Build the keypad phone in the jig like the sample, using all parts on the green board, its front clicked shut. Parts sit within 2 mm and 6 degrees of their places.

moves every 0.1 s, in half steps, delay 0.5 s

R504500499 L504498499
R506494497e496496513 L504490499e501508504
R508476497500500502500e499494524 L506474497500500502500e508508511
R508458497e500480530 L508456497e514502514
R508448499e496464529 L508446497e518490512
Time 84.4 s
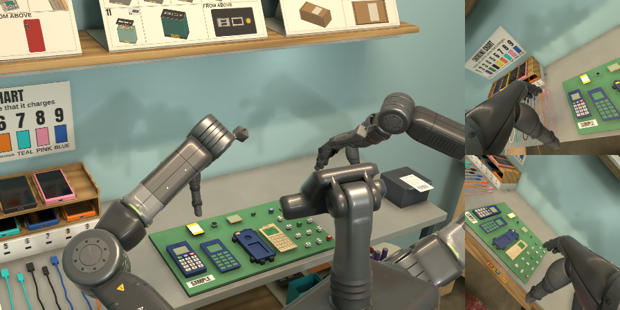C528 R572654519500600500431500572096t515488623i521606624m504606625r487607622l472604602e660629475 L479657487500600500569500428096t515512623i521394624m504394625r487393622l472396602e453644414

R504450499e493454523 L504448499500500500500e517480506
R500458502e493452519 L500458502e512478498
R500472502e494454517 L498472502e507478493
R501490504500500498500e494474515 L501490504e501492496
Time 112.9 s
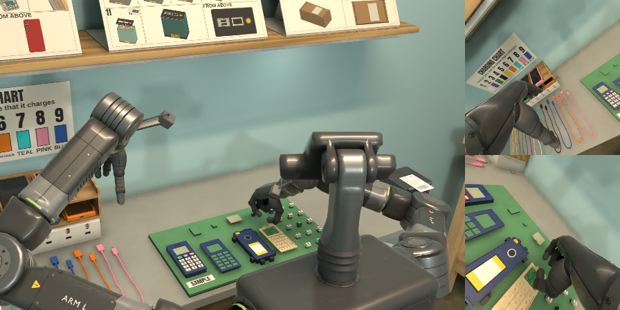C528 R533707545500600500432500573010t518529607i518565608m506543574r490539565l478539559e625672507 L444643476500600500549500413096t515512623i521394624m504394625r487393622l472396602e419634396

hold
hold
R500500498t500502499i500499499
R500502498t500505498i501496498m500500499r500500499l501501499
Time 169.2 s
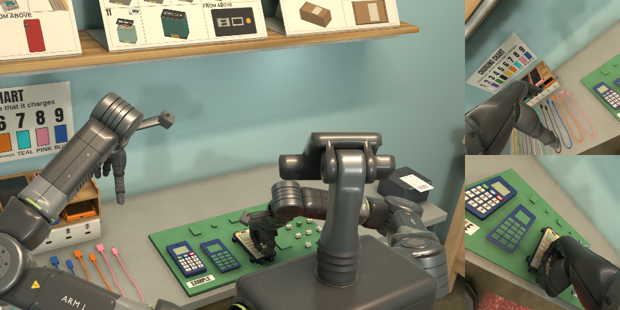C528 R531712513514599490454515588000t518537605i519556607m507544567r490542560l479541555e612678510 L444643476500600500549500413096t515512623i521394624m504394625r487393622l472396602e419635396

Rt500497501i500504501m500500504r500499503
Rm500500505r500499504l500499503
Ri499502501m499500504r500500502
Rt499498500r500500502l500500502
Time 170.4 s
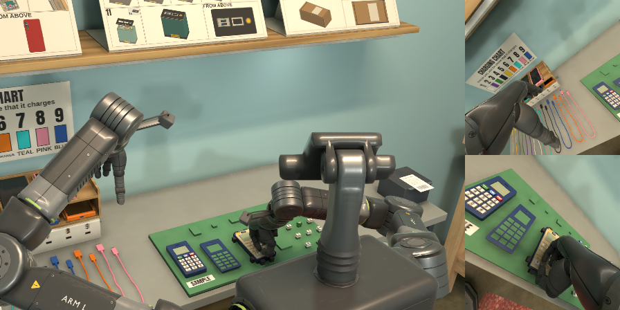C528 R530712514514598490454516588001t517535606i518559608m506544573r490540565l478540559e612678510 L444643475500600500549500413096t515512623i521394624m504394625r487393622l472396602e419635396

R533476546505502505500
R545484564507502509500
R556492579508502511500
R558496583508502511500
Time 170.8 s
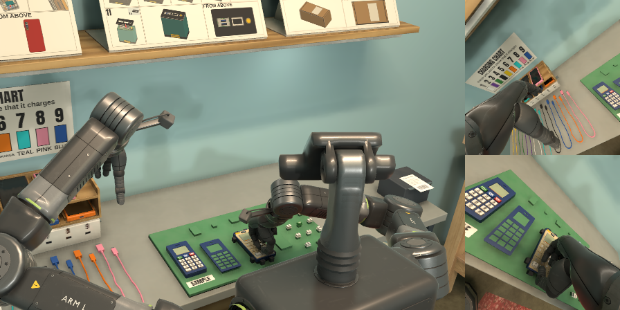C528 R530711514514598490454516588002t517534606i518559608m506544574r490540566l479540559e611677511 L444643476500600500549500413096t515512623i521394624m504394625r487393622l472396602e419635396

R556500581507502509500e565484475
R554502581507502509500
R549514572507502509500
R538532553505502507500
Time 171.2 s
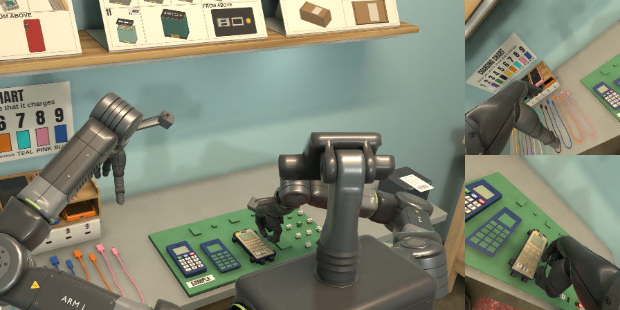C528 R535706523511599492455512588002t517534606i518559608m506544574r490540566l479540559e619674509 L444643475500600500549500413096t515512623i521394624m504394625r487393622l472396602e419635396

R523536531505502505500
hold
R502504502
hold
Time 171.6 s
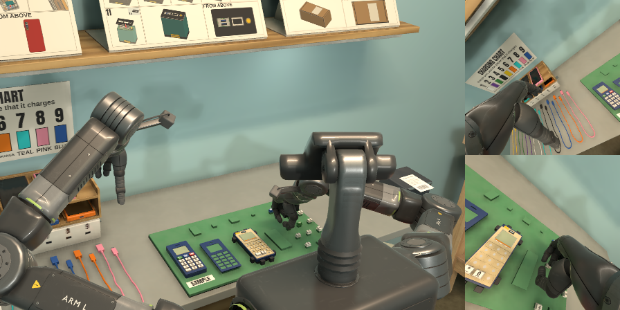C528 R546707540504600497455504589002t517534606i518559608m506544574r490540566l479540559e632672504 L444643476500600500549500413096t515512623i521394624m504394625r487393622l472396602e419635396

hold
hold
hold
R499498496
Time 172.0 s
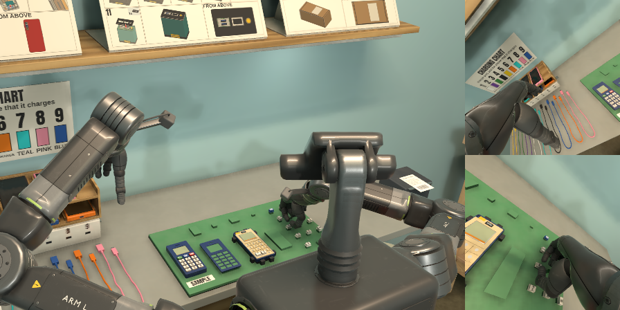C528 R552713548500600500456500590002t517534606i518559608m506544574r490540566l479540559e637673501 L444643476500600500549500413096t515512623i521394624m504394625r487393622l472396602e419635396

R497498496
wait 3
R497502496
R495508497
R495512497
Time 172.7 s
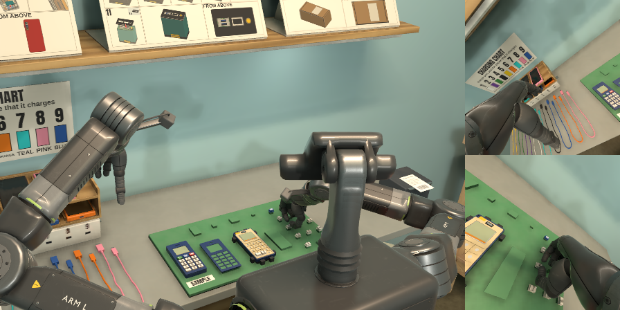C528 R551713548500600500456500590002t517534606i518559608m506544574r490540566l479540559e637673501 L444643476500600500549500413096t515512623i521394624m504394625r487393622l472396602e419635396

R500510498
hold
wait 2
Rt500503500i500497499
Rt501502500
